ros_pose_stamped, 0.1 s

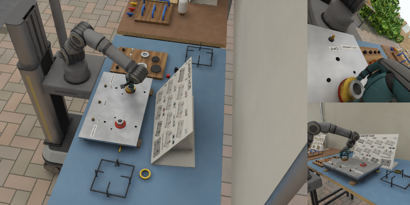R 390 -131 62, 0 0 -100, -50 87 0, 26, tips 9 13 105, 14 66 106, 5 37 60. Base. Camera 657 -1205 1229, -9 65 -76, 99 17 3
pose: {position: {x: 0.3904, y: -0.1313, z: 0.0622}, orientation: {x: 0.258, y: -0.966, z: 0.001, w: 0.001}}
gripper: {position: 0.0259}
thumb: {thumb_x: 0.0094, thumb_y: 0.0127, thumb_z: 0.1049}
index: {index_x: 0.0140, index_y: 0.0658, index_z: 0.1056}
middle: {middle_x: 0.0053, middle_y: 0.0366, middle_z: 0.0605}
base: {forward: 0.0000, left: 0.0000, turn_left: 0.000}

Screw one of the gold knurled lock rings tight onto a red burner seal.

pose: {position: {x: 0.3909, y: -0.1317, z: 0.0621}, orientation: {x: 0.257, y: -0.967, z: 0.001, w: 0.000}}
gripper: {position: 0.0299}
thumb: {thumb_x: 0.0154, thumb_y: 0.0087, thumb_z: 0.1049}
index: {index_x: 0.0110, index_y: 0.0698, index_z: 0.1056}
middle: {middle_x: 0.0053, middle_y: 0.0366, middle_z: 0.0597}
base: {forward: 0.0000, left: 0.0001, turn_left: 0.000}
